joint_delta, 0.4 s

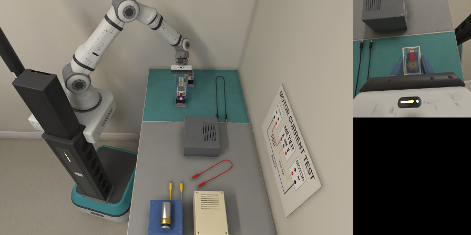R joints 50 40 99 143 -64 139, 293 -457 124, -57 -15 -81, -25 97 0, 45. Torso joints 569. Base. Camera -666 -679 1045, 62 16 -77, 26 -97 1

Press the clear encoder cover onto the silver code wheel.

R518499499525513460490 B500500500
